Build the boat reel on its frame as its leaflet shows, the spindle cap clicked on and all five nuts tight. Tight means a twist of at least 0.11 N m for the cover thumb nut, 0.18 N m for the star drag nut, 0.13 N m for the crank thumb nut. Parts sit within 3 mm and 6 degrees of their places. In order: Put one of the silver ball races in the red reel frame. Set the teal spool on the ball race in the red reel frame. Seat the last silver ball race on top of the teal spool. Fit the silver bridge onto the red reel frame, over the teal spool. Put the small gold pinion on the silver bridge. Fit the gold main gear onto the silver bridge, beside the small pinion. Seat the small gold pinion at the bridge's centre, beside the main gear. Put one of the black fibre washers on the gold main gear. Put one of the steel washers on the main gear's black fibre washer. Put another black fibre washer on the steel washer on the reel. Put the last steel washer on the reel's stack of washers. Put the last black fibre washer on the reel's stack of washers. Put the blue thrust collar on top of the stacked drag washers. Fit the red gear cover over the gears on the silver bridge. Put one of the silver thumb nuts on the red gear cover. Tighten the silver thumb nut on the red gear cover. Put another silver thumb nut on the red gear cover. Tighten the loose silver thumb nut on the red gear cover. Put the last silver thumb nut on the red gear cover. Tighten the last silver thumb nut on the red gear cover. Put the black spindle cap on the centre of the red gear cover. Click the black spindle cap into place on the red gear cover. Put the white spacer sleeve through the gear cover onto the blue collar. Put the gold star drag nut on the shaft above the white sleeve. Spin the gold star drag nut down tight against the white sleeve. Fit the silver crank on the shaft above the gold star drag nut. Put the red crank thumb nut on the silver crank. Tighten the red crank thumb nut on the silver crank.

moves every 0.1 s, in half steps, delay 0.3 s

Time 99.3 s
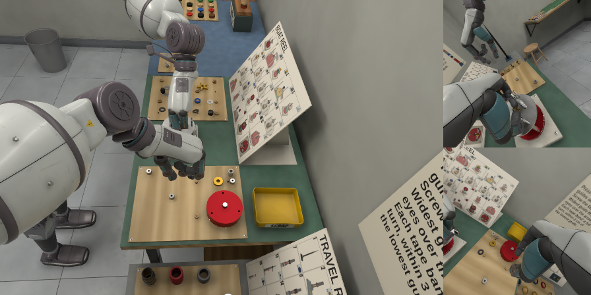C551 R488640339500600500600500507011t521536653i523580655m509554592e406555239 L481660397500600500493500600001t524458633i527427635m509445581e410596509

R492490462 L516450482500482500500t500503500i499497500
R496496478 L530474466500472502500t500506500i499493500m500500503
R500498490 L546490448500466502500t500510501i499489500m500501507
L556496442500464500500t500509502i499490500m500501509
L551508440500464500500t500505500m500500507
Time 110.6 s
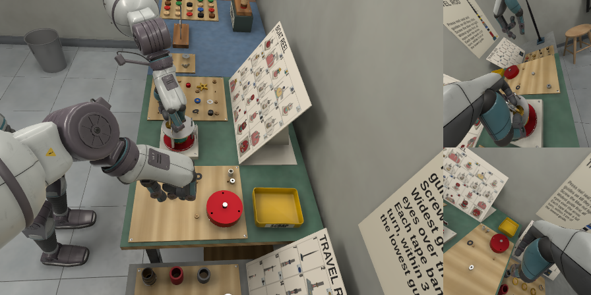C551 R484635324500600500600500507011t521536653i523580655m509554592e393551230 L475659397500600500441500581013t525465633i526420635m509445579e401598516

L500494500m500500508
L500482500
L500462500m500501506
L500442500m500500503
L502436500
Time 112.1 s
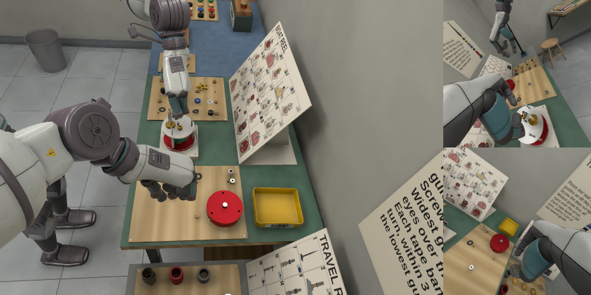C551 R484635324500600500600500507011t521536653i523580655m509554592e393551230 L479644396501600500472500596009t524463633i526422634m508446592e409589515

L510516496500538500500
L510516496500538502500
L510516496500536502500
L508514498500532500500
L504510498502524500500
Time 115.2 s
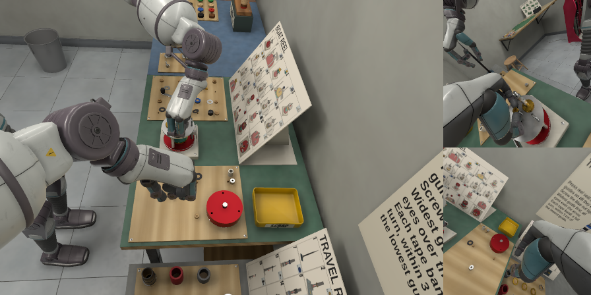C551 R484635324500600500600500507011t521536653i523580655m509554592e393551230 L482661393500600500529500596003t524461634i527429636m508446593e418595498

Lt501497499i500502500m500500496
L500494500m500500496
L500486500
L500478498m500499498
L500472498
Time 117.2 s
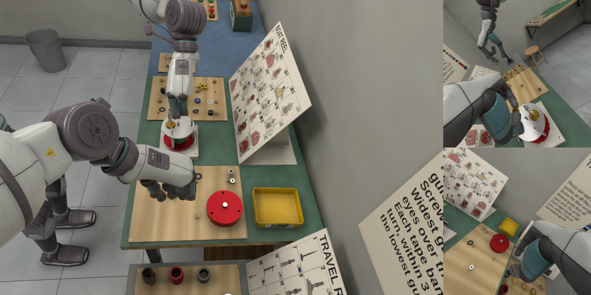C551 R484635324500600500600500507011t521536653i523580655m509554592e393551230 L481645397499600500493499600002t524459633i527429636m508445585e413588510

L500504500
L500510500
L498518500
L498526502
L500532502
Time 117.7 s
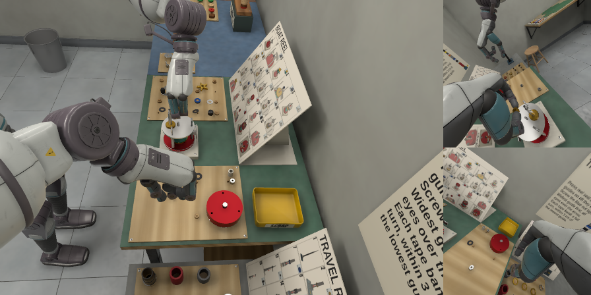C551 R484635324500600500600500507011t521536653i523580655m509554592e393551230 L481646397500600500493500600002t524460634i528429636m508445585e413588511

L500534500
L500532500
L500528500
L500522500e498504500
L500518500e498502500
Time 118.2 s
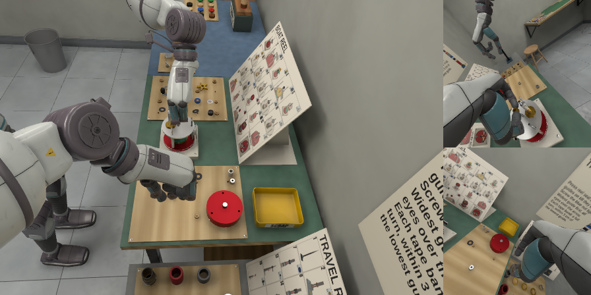C551 R484635324500600500600500507011t521536653i523580655m509554592e393551230 L481653397499600500493500600002t524460634i528429636m508445585e412592510

L500512502e498502500
hold
hold
L500500500
hold
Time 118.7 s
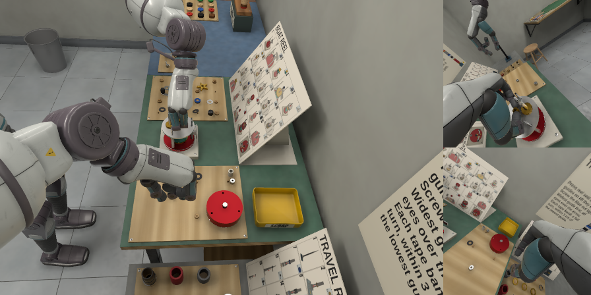C551 R484635324500600500600500507011t521536653i523580655m509554592e393551230 L481658397500600500493500600002t524459634i528429636m508445585e411593509

L500502500
L500508500
L500510500
L500510500
L500506500
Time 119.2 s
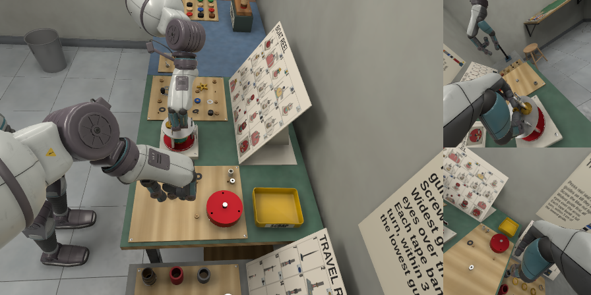C551 R484635324500600500600500507011t521536653i523580655m509554592e393551230 L481658397500600500493500600002t524459634i528429636m508445585e411593509

hold
hold
hold
Rt500499500i499502501
Rt500489502i499514502
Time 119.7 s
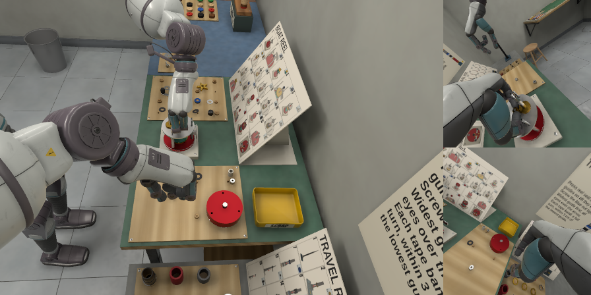C551 R484635324500600500600500507011t521536653i523580655m509554592e393551230 L481660397500600500493500600002t524459634i528429636m508445585e411594508

Rt500471503i498531502
Rt500458500i499538499
Rt501465498i500535496
Rt500476495
Ri500510497
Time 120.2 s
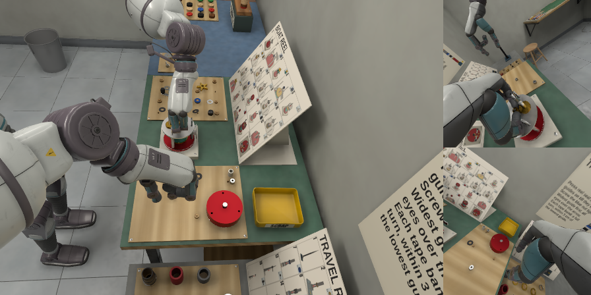C551 R484635324500600500600500507039t521518656i522602658m509554592e393551230 L481660397500600500493500600002t524459634i528429636m508445585e411594508

Rt500494498
hold
hold
hold
R500502502t500502501i500499500
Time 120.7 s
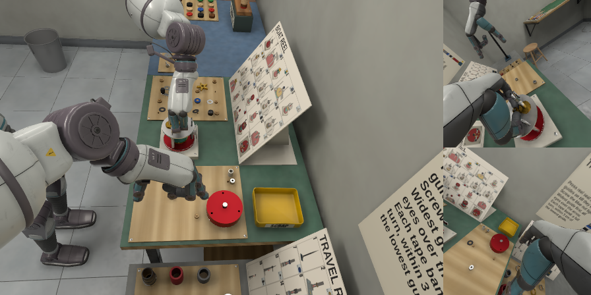C551 R484635324500600500600500507083t521487652i522626654m509554592e393551230 L481660397500600500493500600002t524459634i528429636m508445585e411594508

R502508508t500510502i500496501 Lt500499499i500501499
R504516516t500513501i500493500 Lt500501500i500499500
R508532532500502500500t500514501i499494499e534510520
R514546548t500511500i500493499 Lt500501500i500499500
R517558562500504500500t500510500i500493499 Lt500501500i500499500
R519564568t500510500i500491500 L502498500t500502500i500498500
R519568570500504498500t500510495i500490496 L500488500t500505500i499494500m500500501
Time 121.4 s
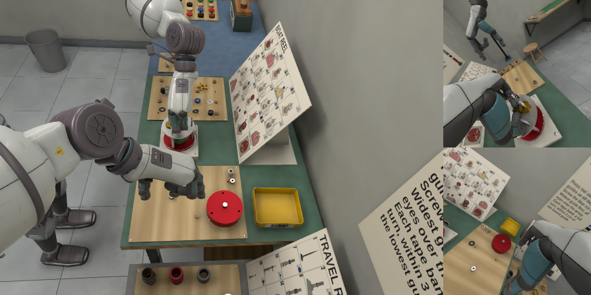C551 R485639327500600500600500506066t521499653i522616655m509554592e397553232 L480660397500600500493500600003t524460634i528428636m508445585e411594508

R519568570500504498500t501511489i501489491e563544559 L500474500i499492500m500500504
R519568570500506498500t502510485i502490485e561542563 L500458504500498500500t500502500m500500506
R519566570t502506487i503491484 L500452510500492500500
R517564566500504500500t501506490i502491490 L500454522498482500500m500500504
R513560560500504500500t501507494i502491495 L500464532498470500500
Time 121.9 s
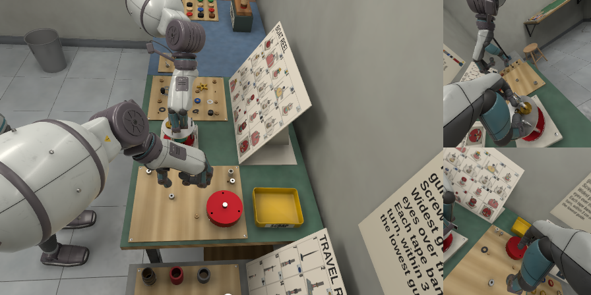C551 R490654343500600500600500503045t521513651i522603653m509554592e413563246 L481659397500600500493500600008t524464633i527424636m508445586e411593509

R510548550t500510497i501492499 L500468540500464500500
R510534538500502498500t500509499 L500468540500464500500
R506524524t500501500i500496498m500500499e516514526 L498472540500464500500e468478542
R502516514t500493500i500499500m500500501 L498476542500462500500e468480540
Rt500495500 L500478544500462498500e466484538
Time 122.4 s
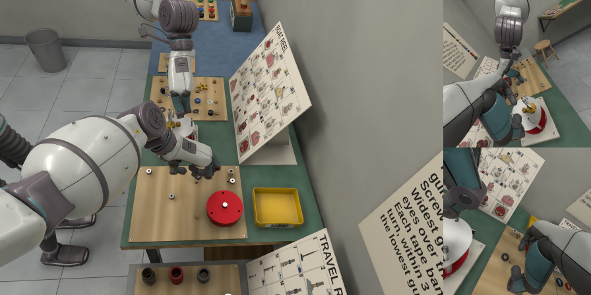C551 R494672361499600500600501499022t524527634i525586635m509554592e424575261 L481647403500600500474500596012t524464633i526419636m508445593e407588517

R500502502t500501499 L498482544500464500500
Rt500505500 L498488546500464500500
Rt500505500 L500488548500464500500
Rt501503499i501496499m500500499 L500494548500464500500
Rt501509497i502489496m500500496 L500498548500464500500
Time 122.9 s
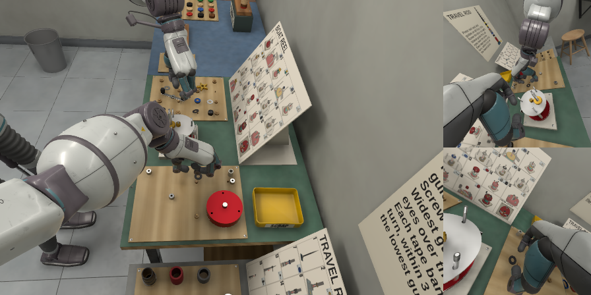C551 R495675365500600500600500499021t524527634i526583635m509554593e427577265 L481641414500600500443500582012t524464633i526419636m508445593e398584527

Rt500501500i500501500m499500500 L500500550502464498500
Rt500500501i499504501m500500501 L500500550502464498500
Rm500500502 L498502550502464500500
L500500550500464500500
L500500550502462500500e476494516
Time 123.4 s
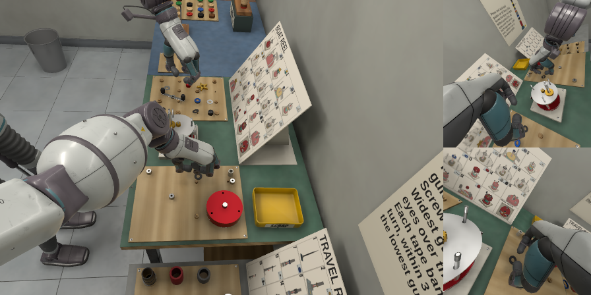C551 R495675365500600500600500499009t525536632i527577633m509554591e427577265 L481639427500600499419500558012t524464633i526419636m508445593e389584534

L500500552502462500500
L500500550502464500500
L498504550502464500500
L500502548502464500500
L500498546502466500500
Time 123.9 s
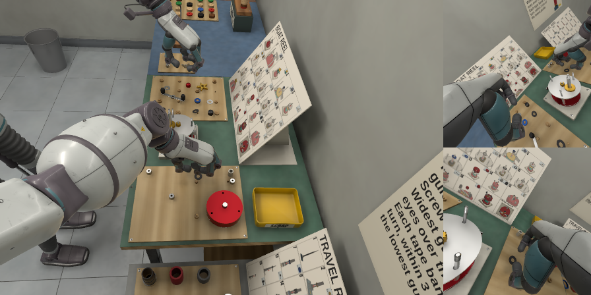C551 R495675365500600500600500499015t524533633i526583635m509554593e427577265 L481639441500600500404500527012t524464633i526419636m508445593e382583539

L500500536502474500500
L500502524502484500500
L500500512500492500500
hold
hold
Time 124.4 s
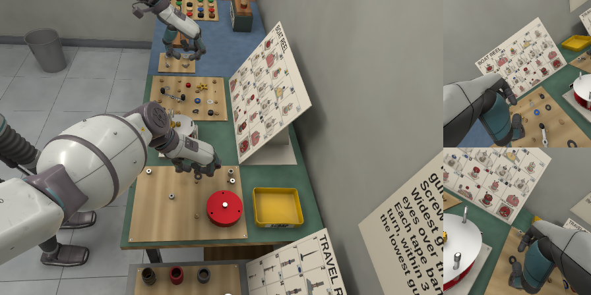C551 R495675365500600500600500499015t524533633i526583635m509554593e427577265 L481639453500600500400500497012t524464633i526419636m508445593e378584541

hold
R504510500
R508520500
R508528498
R508530498500502500500
R502526500
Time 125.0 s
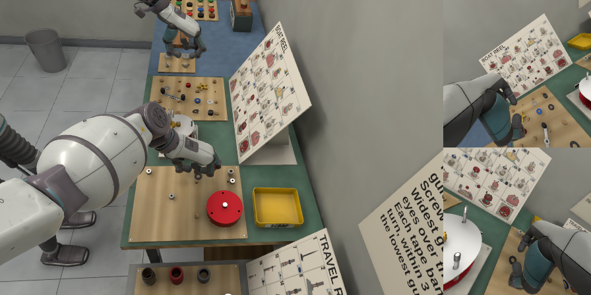C551 R495676365500600500600500499015t524533633i526583635m509554593e427578266 L481639455500600500400500493012t524464633i526419636m508445593e377584541

R500518500
R500508500
R500504500
hold
Rt500502500i500499501
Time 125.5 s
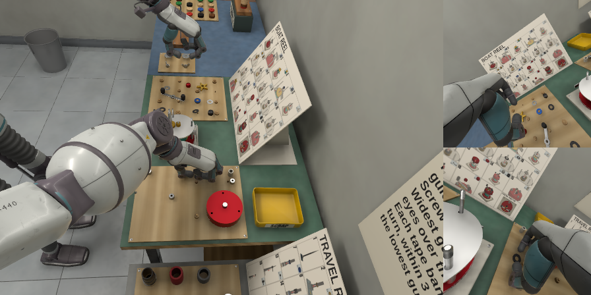C551 R497682365500600500600500498015t524533633i526583635m509554593e427581268 L481639455500600500400500493012t524464633i526419636m508445593e377584541

Rt500505500i501496501
hold
Ri501496501
Ri500496501
Ri500496501
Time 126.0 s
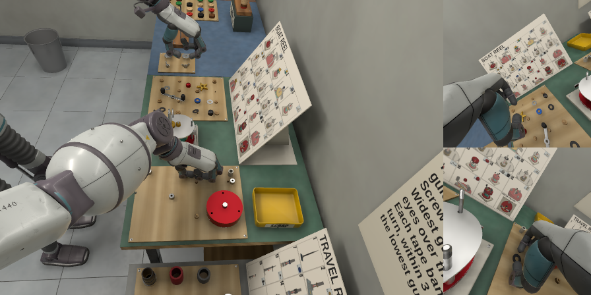C551 R497682365500600500600500498011t524536633i526581635m509554593e426581268 L481639455500600500400500493012t524464633i526419636m508445593e377584541

Rt500501500i500496501
Rt499503500i500495500
Rt500500499i500499499
R498502500t500502498i500498498m500500497
Rm500499496
Rt501504499i501497500
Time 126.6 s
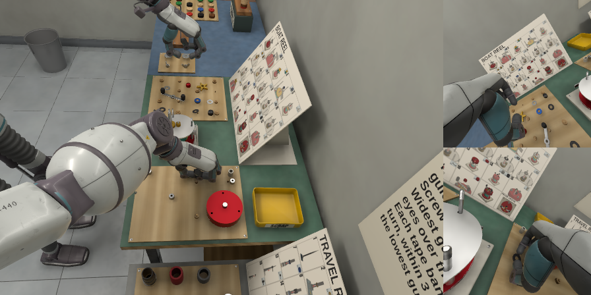C551 R497682365500600501600500498006t524538634i526575636m509554593e426581268 L481639455500600500400500493012t524464633i526419636m508445593e377584541

Rm500500496
Ri500497500m500500496
Rm500500496
Rm500500496
hold
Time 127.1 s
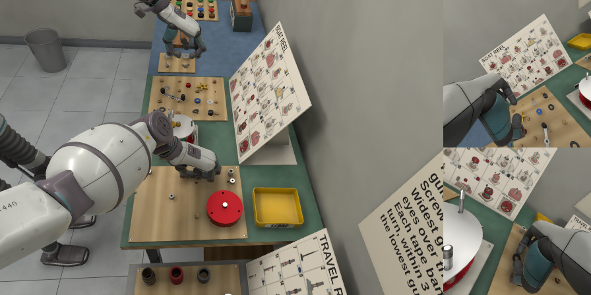C551 R497682365500600500600500498006t524538633i527575635m509554588e426581268 L481639455500600500400500493012t524464633i526419636m508445593e377584541

Rt500504498m500501497
hold
R500496498m500501498
R500486498
R500478502t500503499e506484496
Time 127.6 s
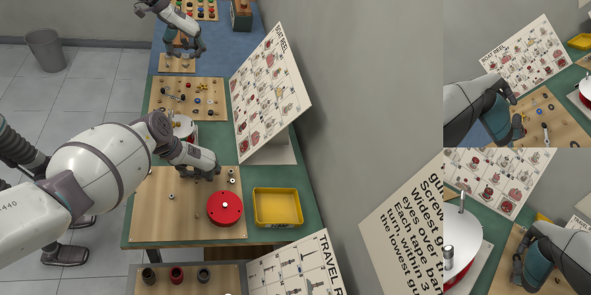C551 R497682365500600500600500498006t525538634i527575635m509555582e426581268 L481639455500600500400500493012t524464633i526419636m508445593e377584541

R498472504500498500500t500502499i501498498m500500501 L500500500
R492466514498488500500m500500502
R484456524500478500500m500499503
R478448532500470500500i500498499
R472444538500464500500m500500502e506458488
